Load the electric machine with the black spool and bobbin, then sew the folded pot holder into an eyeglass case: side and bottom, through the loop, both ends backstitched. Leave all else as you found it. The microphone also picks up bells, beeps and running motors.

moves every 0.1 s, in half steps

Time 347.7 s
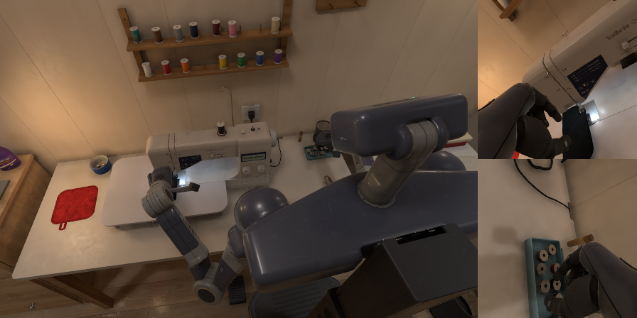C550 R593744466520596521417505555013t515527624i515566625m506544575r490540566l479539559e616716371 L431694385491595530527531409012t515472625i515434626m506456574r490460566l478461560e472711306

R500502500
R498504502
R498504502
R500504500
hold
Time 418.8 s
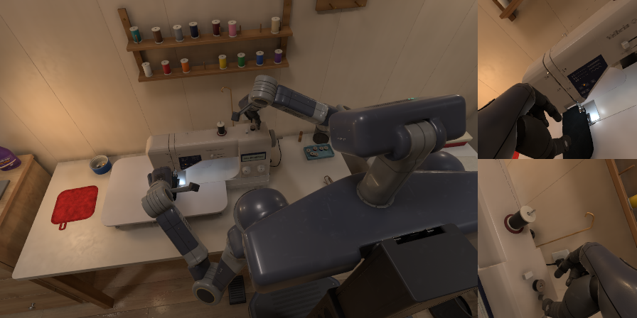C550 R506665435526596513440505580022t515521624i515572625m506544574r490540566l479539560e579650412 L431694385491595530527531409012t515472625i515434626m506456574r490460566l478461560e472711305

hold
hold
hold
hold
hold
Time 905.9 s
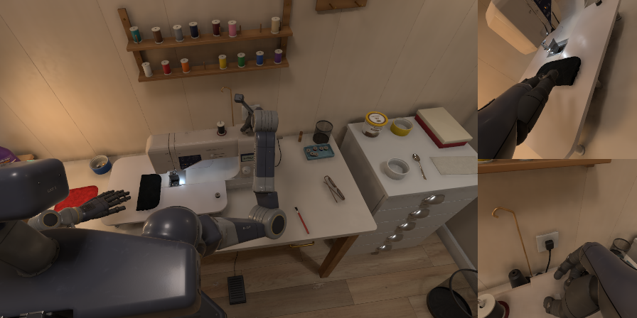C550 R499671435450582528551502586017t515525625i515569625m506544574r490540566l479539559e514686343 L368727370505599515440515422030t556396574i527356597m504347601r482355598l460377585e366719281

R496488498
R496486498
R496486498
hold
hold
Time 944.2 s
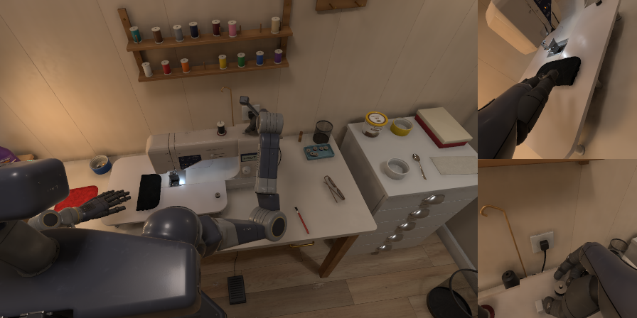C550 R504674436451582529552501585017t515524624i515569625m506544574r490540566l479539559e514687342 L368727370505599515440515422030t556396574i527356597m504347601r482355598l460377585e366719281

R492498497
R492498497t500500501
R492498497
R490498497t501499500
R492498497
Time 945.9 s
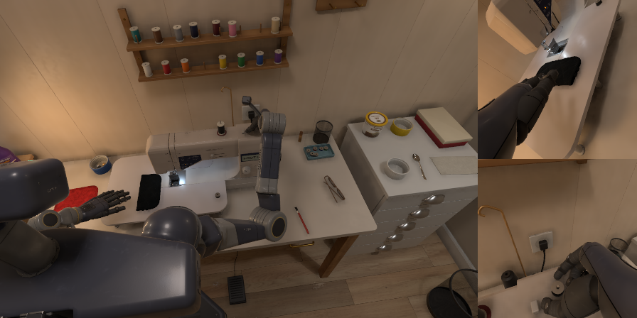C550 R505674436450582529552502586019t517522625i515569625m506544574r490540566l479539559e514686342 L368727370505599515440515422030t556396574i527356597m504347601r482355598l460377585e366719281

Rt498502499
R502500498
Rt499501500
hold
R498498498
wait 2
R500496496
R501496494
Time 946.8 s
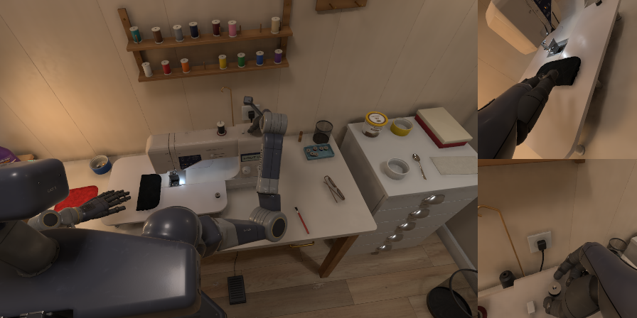C550 R506674435450582529552502585017t515524624i515569625m506544574r490540566l479539559e514686341 L368727370505599515440515422030t556396574i527356597m504347601r482355598l460377585e366719281

hold
hold
R498498498
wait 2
Rt500505500i500495500
hold
Rt500505500i500495500
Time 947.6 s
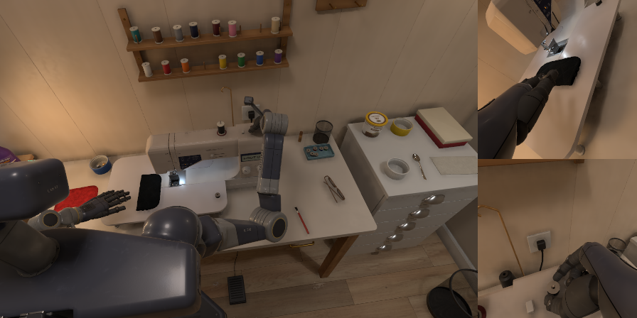C550 R507674435450582529552502585011t515528624i515565625m506544574r490540566l479539559e515686341 L368727370505599515440515422030t556396574i527356597m504347601r482355598l460377585e366719281

Rt500504500i501495500
Rt500504500i501495500
Rt500500499i500499500
Rt500504498i500495498m500500499r500500499
Rt501507498i501493497m500500497r500500497l501500497
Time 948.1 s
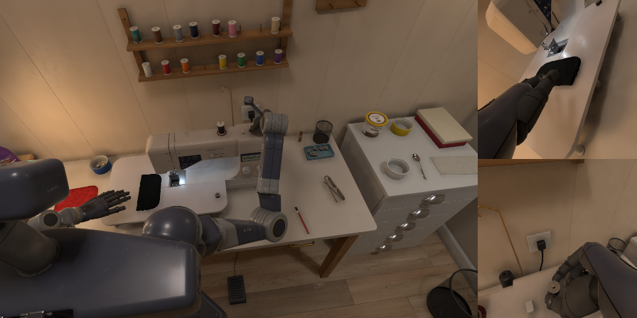C550 R507674435450582529552502585008t515530624i515562625m506544574r490540565l479539559e515686341 L368727370505599515440515422030t556396574i527356597m504347601r482355598l460377585e366719281

hold
Rm500500497r500500497
Rm500500497r500500497l500500498
Rm500500497l500500498
Rm500500497r499500497l500500498
hold
Ri500494499m500500497r500501498l500501498
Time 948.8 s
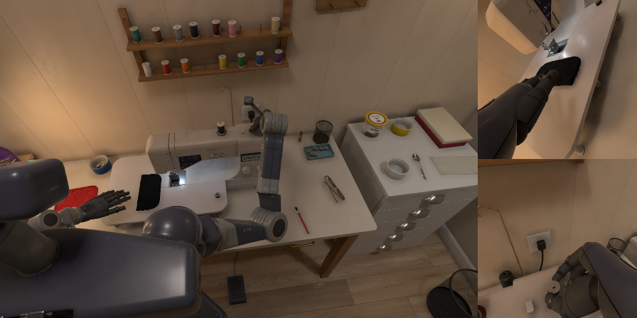C550 R507674435450582529552502585007t515530624i516561625m506544568r490540559l479539554e515686341 L368727370505599515440515422030t556396574i527356597m504347601r482355598l460377585e366719281

hold
hold
Rm500501498r500501499l500501499
hold
hold
R498494498
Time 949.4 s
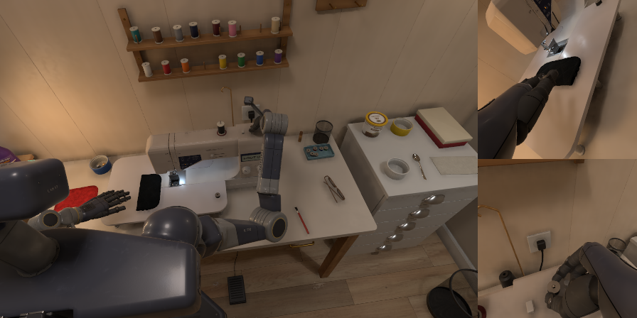C550 R507674435450582529552502585008t515531624i515562625m507545564r490542558l478541552e515686341 L368727370505599515440515422030t556396574i527356597m504347601r482355598l460377585e366719281

R498492498
R498492498
R498492498
R498490498
R498490498
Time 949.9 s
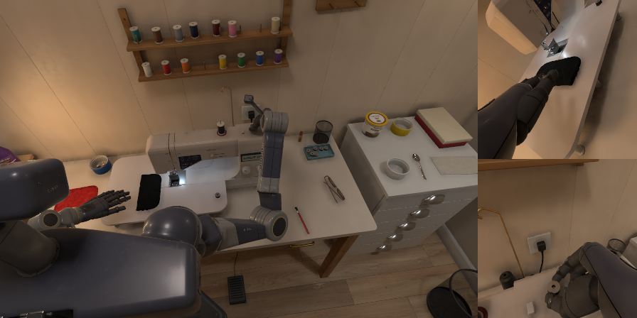C550 R507672435450582529552502585008t515531624i515562625m507545564r490542558l478541552e515685342 L368727370505599515440515422030t556396574i527356597m504347601r482355598l460377585e366719281

R498490498
R498488498
R498486498
R498484498
R498484498
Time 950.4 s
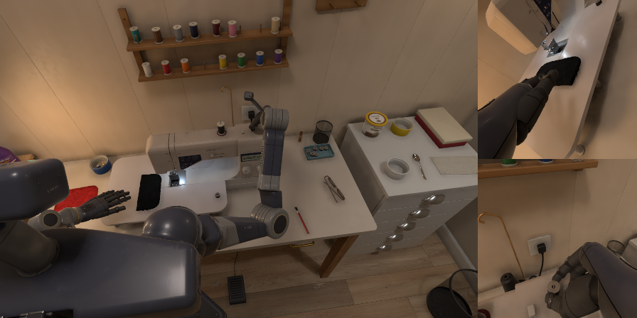C550 R507670435450582529552502585008t515531624i515562625m507545564r490542558l478541552e516683343 L368727370505599515440515422030t556396574i527356597m504347601r482355598l460377585e366719281

R498486498
Re506490499
hold
R498498496
hold
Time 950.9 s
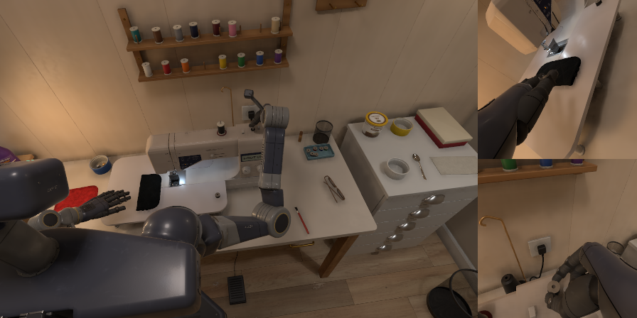C550 R507668435450582529552502585008t515531624i515562625m507545564r490542558l478541552e517682343 L368727370505599515440515422030t556396574i527356597m504347601r482355598l460377585e366719281

R496496496
R494488483
R491478471
R488474464
R486476462
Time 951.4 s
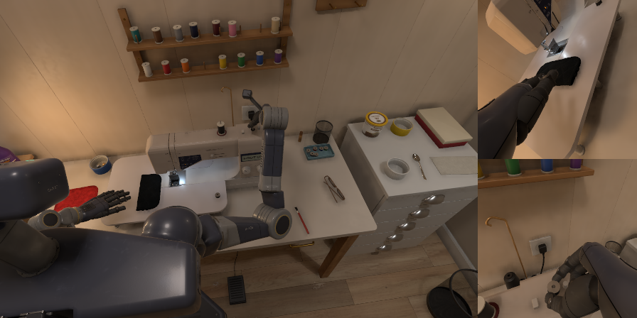C550 R505664430450582529552502585008t515531624i515562625m507545564r490542558l478541552e517682341 L368727370505599515440515422030t556396574i527356597m504347601r482355598l460377585e366719281

R484480462
R482484464
R480490466
R480496464498502500500
R474502461498506500500
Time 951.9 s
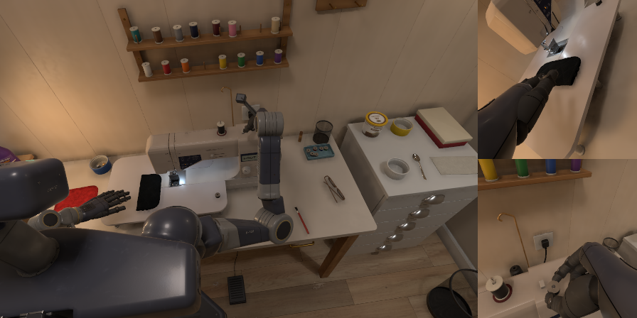C550 R501661422450582529552502585008t515531624i515562625m507545564r490542558l478541552e518683339 L368727370505599515440515422030t556396574i527356597m504347601r482355598l460377585e366719281

R468506458500508500500
R464512458500510500500e494522479
R458516457500510500500e494522479
R453520456500510500500
R451524456500510500500
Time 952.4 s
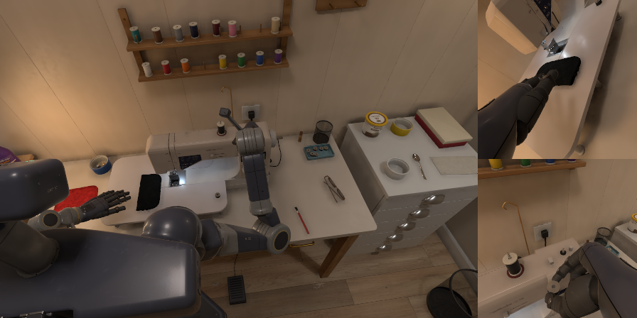C550 R491665409453582534561502579008t515531624i515562625m507545564r490542558l478541552e516690333 L368727370505599515440515422030t556396574i527356597m504347601r482355598l460377585e366719281

R448526460500512500500e494516477
R446530464498512500500e499510476
R445534470498510500500e489516491
R444536480500512500500e480524502
R447542486500514500500
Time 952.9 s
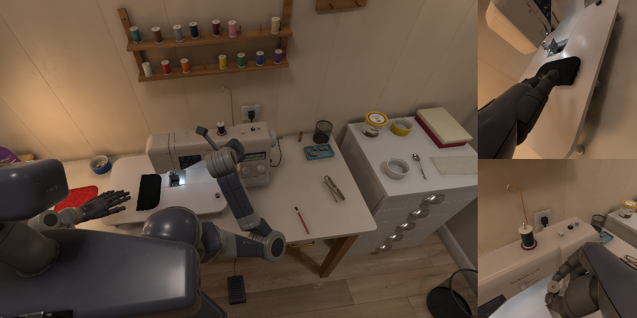C550 R477675401458582539570502571008t515531624i515562625m507545564r490542558l478541552e512696330 L368727369505599515440515422030t556396574i527356597m504347601r482355598l460377585e366719281

R451546491498514500500
R453550491498516500500
R455554491500516500500
R455556493500516500500e463534488
R452558495500516500500e461532488
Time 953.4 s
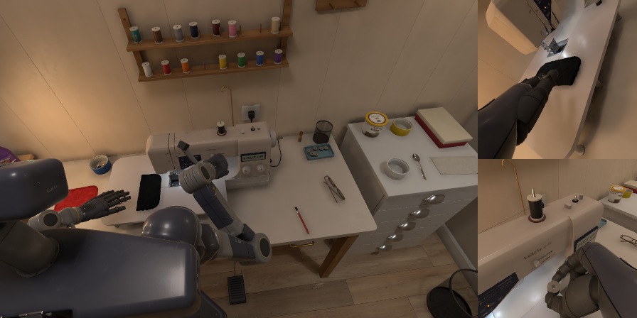C550 R464689399464582545580502560008t515531624i515562625m507545564r490542558l478541552e502705328 L368727370505599515440515422030t556396574i527356597m504347601r482355598l460377585e366719281

R454558497500516500500e449538486
R456558499500516498500e451534487
R454554499500514498500
R452548497500514500500
R452540499500514500500
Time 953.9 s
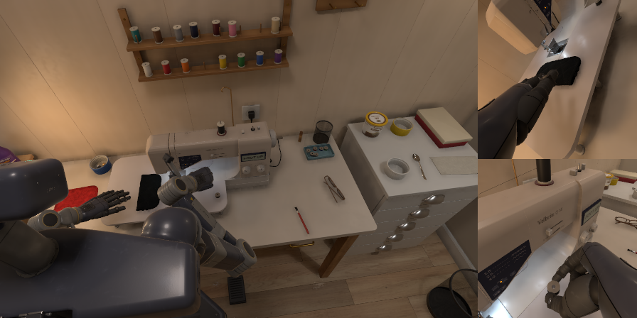C550 R452705399471582550588502548008t515531624i515562625m507545564r490542558l478541552e490713325 L368727370505599515440515422030t556396574i527356597m504347601r482355598l460377585e366719281

R452536501500514500500
R452534501500514500500e471504529
R451532503500514500500
R453530505500512500500
R455528505500512500500e462506520
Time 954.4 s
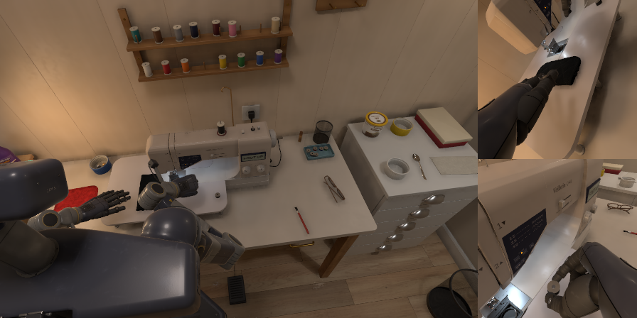C550 R440714400478582553593502537008t515531624i515562625m507545564r490542558l478541552e481715332 L368727370505599515440515422030t556396574i527356597m504347601r482355598l460377585e366719281

R459524506500510500500e458508511
R463524504500510502500e461506510
R465524504500510502500e470502517
R469522507500508500500
R473520511500506500500
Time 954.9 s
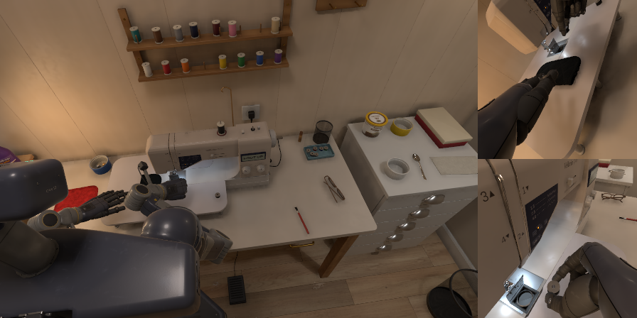C550 R429721402483582554596502527008t515531624i515562625m507545564r490542558l478541552e472716337 L368727370505599515440515422030t556396574i527356597m504347601r482355598l460377585e366719281

R476520513
R480518518
R483516522
R490508515
hold
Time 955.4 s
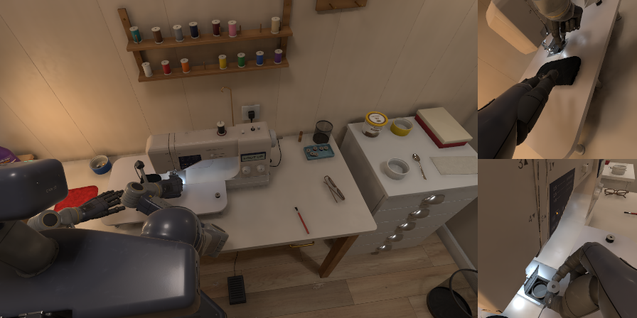C550 R423726407484582555597502525008t515531624i515562625m507545564r490542558l478541552e469714341 L367727370505599515440515422030t556396574i527356597m504347601r482355598l460377585e366719281

hold
hold
R500500498
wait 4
R502500498
hold
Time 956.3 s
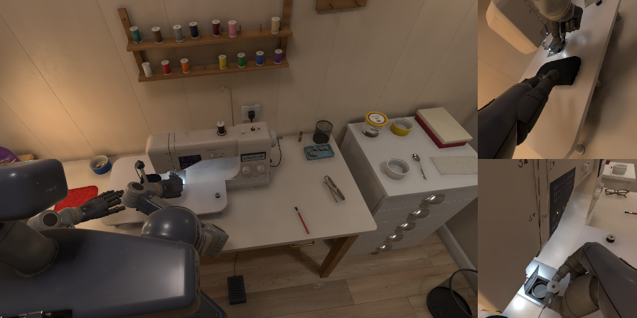C550 R424726407484582555597502525008t515531624i515562625m507545564r490542558l478541552e469714341 L368727370505599515440515422030t556396574i527356597m504347601r482355598l460377585e366719281

hold
hold
R498500504
R495500508
R497500510
R497500512
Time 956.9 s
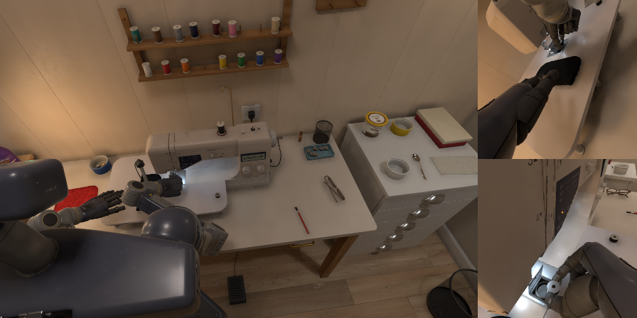C550 R423727409484582555597502525008t515531624i515562625m507545564r490542558l478541552e468714342 L368727370505599515440515422030t556396574i527356597m504347601r482355598l460377585e366719281

R497500512
R497502510
R497502506
R498502504
R498502504
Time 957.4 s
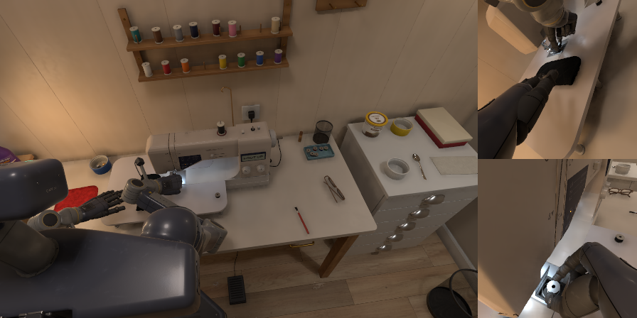C550 R422727411484582555597502525008t515531624i515562625m507545564r490542558l478541552e468713344 L368727370505599515440515422030t556396574i527356597m504347601r482355598l460377585e366719281

R500502504
R500502504
hold
R498500500
hold
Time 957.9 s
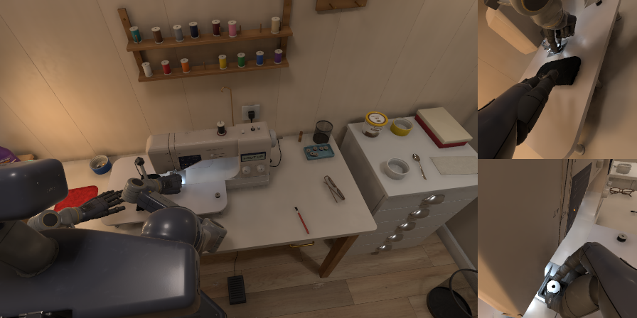C550 R421728412484582555597502525008t515531624i515562625m507545564r490542558l478541552e467713344 L368727370505599515440515422030t556396574i527356597m504347601r482355598l460377585e366719281

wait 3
R502500500
R502502500
hold
R500502498
hold
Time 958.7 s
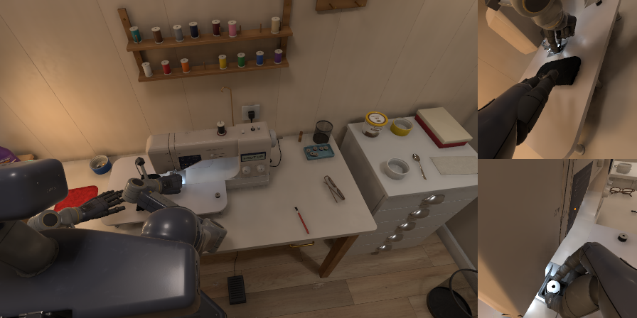C550 R422729413484582555597502525008t515531624i515562625m507545564r490542558l478541552e467713344 L368727370505599515440515422030t556396574i527356597m504347601r482355598l460377585e366719281

R500502498
hold
hold
R500500498
R498502498
hold
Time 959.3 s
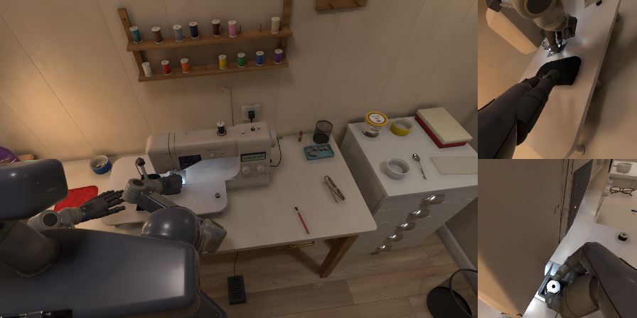C550 R421729413484582555597502525007t515531624i515562625m507545564r490542558l478541552e467713344 L368727370505599515440515422030t556396574i527356597m504347601r482355598l460377585e366719281

Rt501505499i501493498r499501500
R500498498
hold
hold
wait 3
Rt501503500i501496499
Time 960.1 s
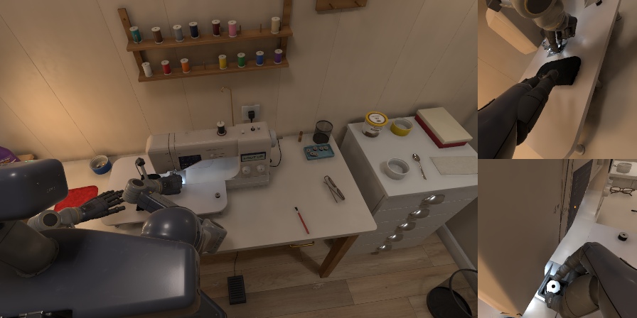C550 R421729413484582555597502525007t516531624i515562625m507545564r490542558l478541552e467713344 L368727370505599515440515422030t556396574i527356597m504347601r482355598l460377585e366719281

R498500500t500501500i500499500
Rt500499500i500501500
Rt500497500i500502500
Rt500495500i500503500
hold
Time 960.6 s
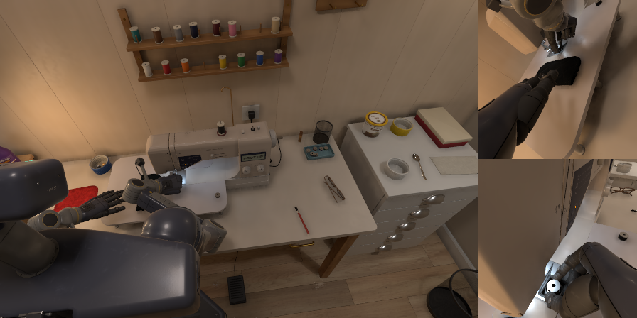C550 R421729413484582555597502525009t516531624i515565626m507545564r490542558l478541552e467713344 L368727370505599515440515422030t556396574i527356597m504347601r482355598l460377585e366719281

Rt500494500
Rt500494501
Rt500493501i499501499
hold
Rt500492502
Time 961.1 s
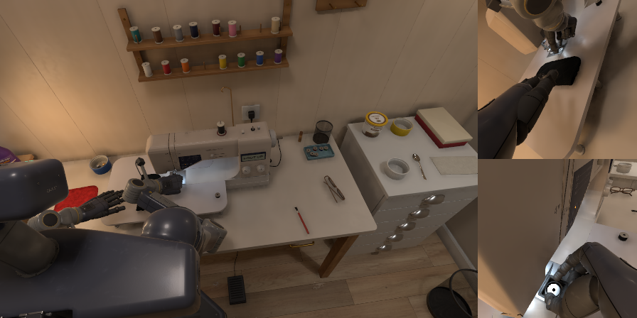C550 R421729413484582555597502525011t516530623i515566625m507545564r490542558l478541552e467713344 L368727370505599515440515422030t556396574i527356597m504347601r482355598l460377585e366719281

hold
Rt499491502
hold
Rt499490501
hold
R496498498t499489501
R500496498t498495501i500500501
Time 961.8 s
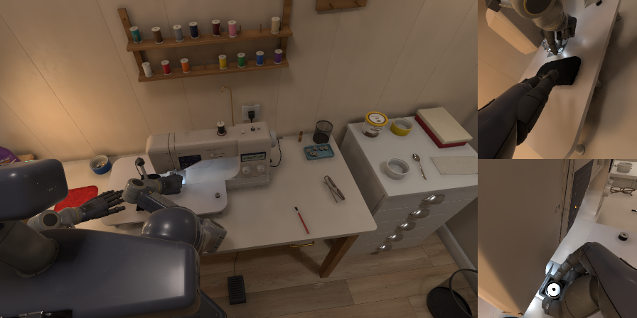C550 R421729413484582555597502526020t516521625i515566625m507545564r490542558l478541552e467713344 L367727370505599515440515422030t556396574i527356597m504347601r482355598l460377585e366719281

R502494498t498498500
R502492498t499502500
R502492498t500507500i500500499m500500502r500499502l500499502
Rm500501504r500499504l501498503
Ri500501500m500499506r500500504l500499505
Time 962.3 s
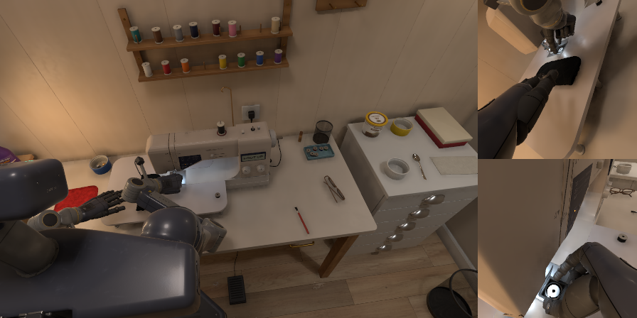C550 R421728413484582555597502526017t515524625i515567625m507545566r490541560l478540554e467713344 L367727370505599515440515422030t556396574i527356597m504347601r482355598l460377585e366719281

Rt500502499m500500504r500500504
Rm500498505r500500502l500500502
R500498498502500500500t500493500i500507500m500499504r500500502l501500502
R500498498504502500500t500487500i500512500r500500502
R500498496506502501500m500500502l500500502
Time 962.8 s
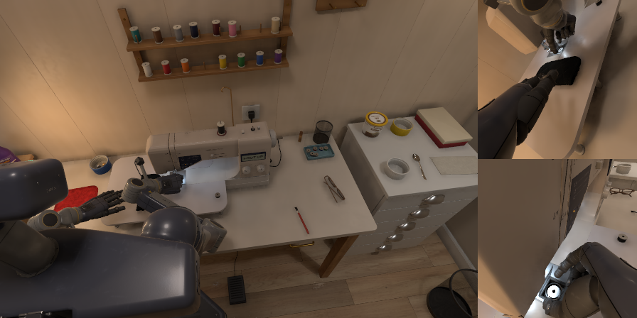C550 R421728413484582555597502525020t515523624i515572626m507543573r490542564l479539558e467713344 L368727370505599515440515422030t556396574i527356597m504347601r482355598l460377585e366719281

R500498496508502501500r500499501
R500498496508504501500l500500501
R500498496508504501500r500499501
R500498496510504501500
R500498496510506501500
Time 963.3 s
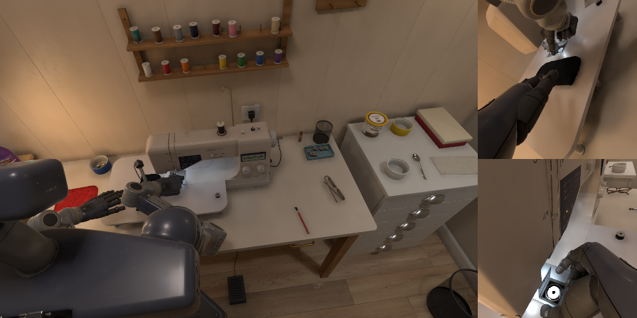C550 R422727412485577563598501522033t515513624i515580626m507543574r490540566l479539560e467714342 L368727370505599515440515422030t556396574i527356597m504347601r482355598l460377585e366719281

R500498496512506501500
R500500498512504501500
R500500500512504501500e494508485
R500500500512506501500e490508483
R500500502510506501500e491506487
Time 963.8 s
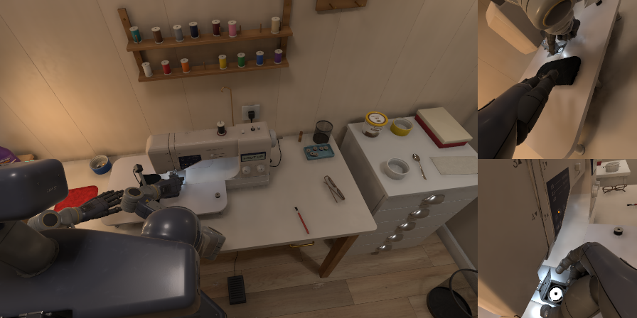C550 R422727413488569571599500517033t515513624i515580626m507543574r490540566l479539560e466716338 L368727370505599515440515422030t556396574i527356597m504347601r482355598l460377585e366719281

R500498504508504501500e493504491
R501498506e492504495
R501500508e492502497
R499498508e494500499
R499498506
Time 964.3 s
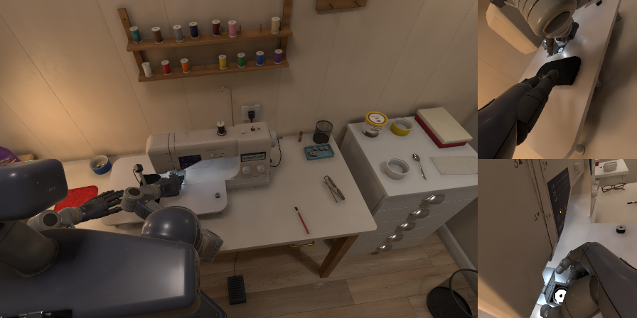C550 R421727415489567574599500515033t515513624i515580626m507543574r490540566l479539560e464716337 L368727370505599515440515422030t556396574i527356597m504347601r482355598l460377585e366719281

R499498506
R497500506
hold
R500498500
hold
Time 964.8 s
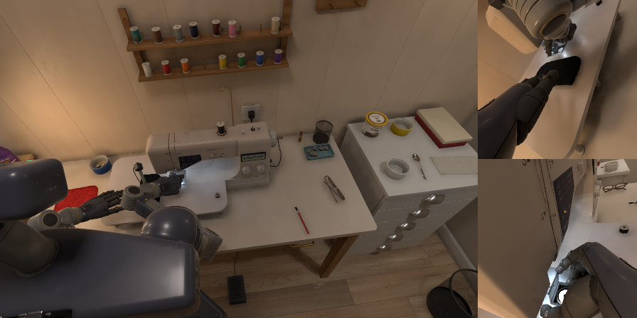C550 R421727416489567574599500515033t515513624i515580626m507543574r490540566l479539560e464716338 L368727370505599515440515422030t556396574i527356597m504347601r482355598l460377585e366719281

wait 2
Rt500505500i500495500
R502498498
Rt500505500i500495500
R500498498t500504500i500494500
Rt500504500
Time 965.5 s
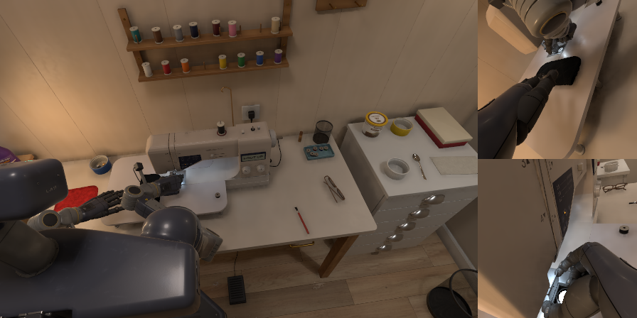C550 R421727416488567574599500515026t515518624i515575626m507543574r490540566l479539560e464716338 L368727370505599515440515422030t556396574i527356597m504347601r482355598l460377585e366719281

Rt500504500i500497500
Rt500502500i500496499
Ri501495499m500500498r500500497l500500498
Rt500504499i501493499m500500497
Rm500500497r500500497l501500497
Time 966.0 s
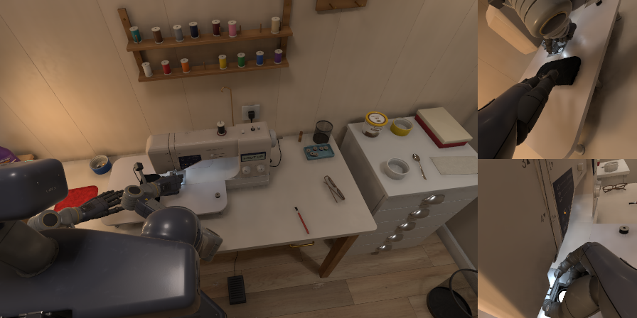C550 R421727416489567574599500515021t515521624i515571625m507543572r490540564l478539558e464716338 L368727370505599515440515422030t556396574i527356597m504347601r482355598l460377585e366719281

Ri500495499m500500497r500501497
Rt501504500l500501498
Rt500499501i499504501m500500502r500499503l500500502
Rm499500505l500500503
Rm499501503l500500502
